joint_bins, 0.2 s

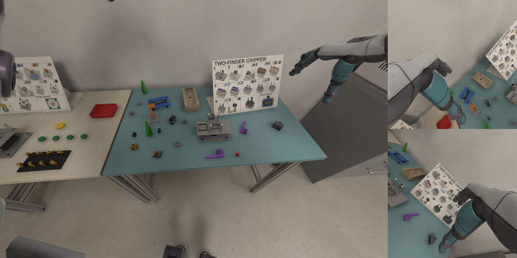R joints 115 76 -74 124 75 -61 18, 663 -301 320, 23 -6 -97, 84 52 17, 119, tips 21 -14 152, 30 130 154, 6 130 154. L joints 113 49 -38 110 71 -116 44, 654 280 532, 0 0 -100, -100 0 0, 119, tips 21 14 152, 30 -130 154, 6 -130 154. Torso joints 458. Base. Head 11 51. Camera 203 14 560, 62 12 -77, 18 -98 0

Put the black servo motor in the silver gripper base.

127 130 129 130 141 117 139 255 128 128 128 128 128 128 128 128 128 128 128 128 128 128 128 128 255 128 128 128 128 128 128 128 128 128 128 128 128 128 128 128
